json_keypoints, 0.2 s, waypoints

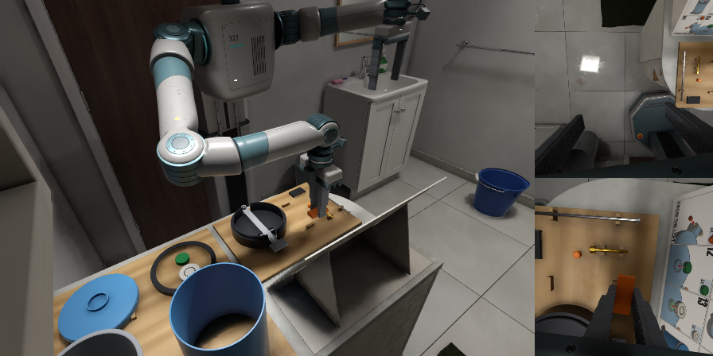R 556 -108 90, 1 1 -100, 98 -21 1, 25. L 495 270 378, 0 0 -100, 1 -100 0, 128. Base. Camera 968 -635 655, -64 53 -56, 66 75 -5
{"right": {"points": [554.1, -109.2, 210.1, 533.8, -103.7, 89.9, 577.6, -113.2, 90.4]}, "left": {"points": [495.3, 269.7, 498.0, 495.4, 195.8, 377.9, 494.6, 343.8, 378.0]}, "base": [0.0, 0.0, 0.000]}

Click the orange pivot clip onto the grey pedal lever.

{"right": {"points": [502.8, -189.9, 220.4, 493.1, -188.4, 100.3, 513.2, -191.8, 100.4]}, "left": {"points": [495.2, 269.1, 498.2, 495.4, 195.4, 378.0, 494.6, 343.3, 378.3]}, "base": [0.0, 0.1, 0.000]}
